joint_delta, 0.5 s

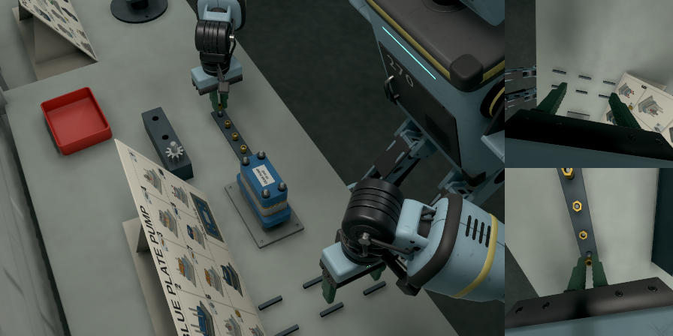R joints 105 58 -89 114 -97 86 -35, 450 -282 48, 0 0 -100, 100 3 0, 12. L joints 120 60 -82 106 97 -102 -42, 473 324 197, 0 0 -100, 100 1 0, 78. Torso joints 431. Base. Camera 775 598 992, -26 -55 -79, -90 44 -1

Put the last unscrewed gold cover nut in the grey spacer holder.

R488497502495491495587488
